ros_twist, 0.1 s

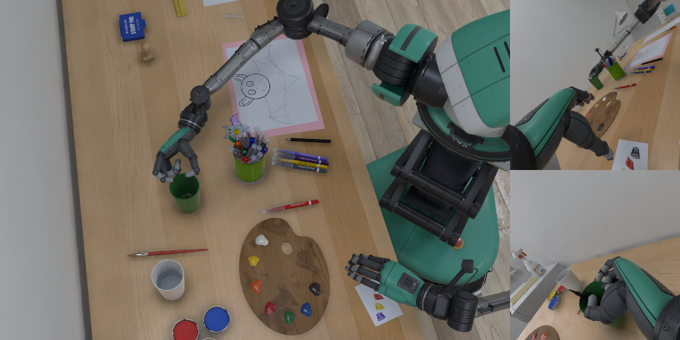R 603 -521 110, 61 73 -30, 77 -64 0, 17, tips 17 24 106, 17 70 108, 6 44 74, -10 40 65, -21 40 59. L 557 -18 110, 0 -50 -87, 0 87 -50, 96, tips 15 12 123, 21 -106 124, 4 -106 125, -13 -107 122, -28 -104 102. Camera 1096 22 1496, -39 -26 -88, -55 84 0

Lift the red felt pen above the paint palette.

right_twist: {linear: {x: -0.006, y: -0.005, z: 0.044}, angular: {x: -0.12, y: 0.10, z: 0.04}}
right_gripper: {position: 0.018}
right_thumb: {thumb_x: 0.000, thumb_y: 0.000, thumb_z: 0.000}
right_index: {index_x: 0.000, index_y: 0.000, index_z: 0.000}
right_middle: {middle_x: 0.000, middle_y: 0.000, middle_z: 0.000}
right_ring: {ring_x: 0.000, ring_y: 0.000, ring_z: 0.000}
right_little: {little_x: 0.000, little_y: 0.000, little_z: 0.000}
left_twist: {linear: {x: 0.000, y: 0.000, z: 0.000}, angular: {x: 0.00, y: 0.00, z: 0.00}}
left_gripper: {position: 0.096}
left_thumb: {thumb_x: 0.000, thumb_y: 0.000, thumb_z: 0.000}
left_index: {index_x: 0.000, index_y: 0.000, index_z: 0.000}
left_middle: {middle_x: 0.000, middle_y: 0.000, middle_z: 0.000}
left_ring: {ring_x: 0.000, ring_y: 0.000, ring_z: 0.000}
left_little: {little_x: 0.000, little_y: 0.000, little_z: 0.000}
